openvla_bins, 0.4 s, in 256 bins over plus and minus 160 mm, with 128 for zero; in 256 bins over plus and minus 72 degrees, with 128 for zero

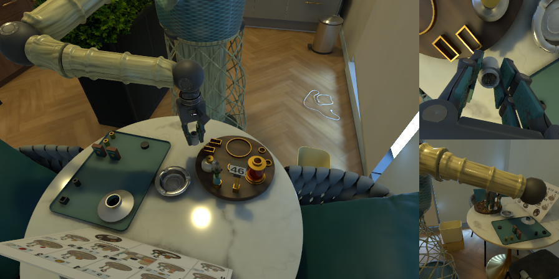R -53 -13 822, 2 68 73, -95 24 -20, 27. Camera 1431, -3 -69 -72

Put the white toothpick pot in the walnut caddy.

193 151 103 127 116 116 40
